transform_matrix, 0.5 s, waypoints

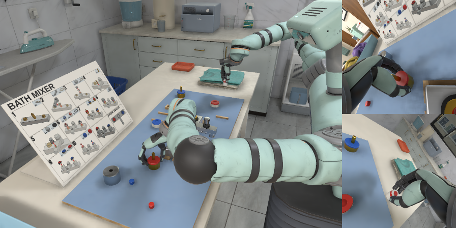R 486 -383 118, 0 0 -100, 55 -84 0, 13, tips 12 25 104, 20 51 105, 6 52 105. L 591 184 36, 0 0 -100, -79 -61 0, 35, tips 13 -15 104, 20 -62 105, 5 -63 105. Base. Camera 264 759 587, 36 -79 -50, -92 -40 -3
right matrix: 0.838 0.545 -0.001 0.486 0.545 -0.838 -0.003 -0.383 -0.002 0.002 -1.000 0.118; gripper: 0.013; thumb: 0.012 0.025 0.104; index: 0.020 0.051 0.105; middle: 0.006 0.052 0.105
left matrix: 0.610 -0.792 0.000 0.591 -0.792 -0.610 0.003 0.184 -0.003 -0.002 -1.000 0.036; gripper: 0.035; thumb: 0.013 -0.015 0.104; index: 0.020 -0.062 0.105; middle: 0.005 -0.063 0.105
base: 0.000 0.000 0.000

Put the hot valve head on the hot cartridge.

right matrix: 0.686 0.727 0.003 0.497 0.727 -0.686 0.002 -0.312 0.004 0.001 -1.000 0.151; gripper: 0.000; thumb: 0.014 0.036 0.101; index: 0.019 0.047 0.103; middle: 0.005 0.046 0.103
left matrix: 0.602 -0.798 -0.002 0.593 -0.798 -0.602 0.002 0.193 -0.003 0.000 -1.000 0.074; gripper: 0.020; thumb: 0.014 -0.028 0.102; index: 0.019 -0.057 0.104; middle: 0.005 -0.057 0.104
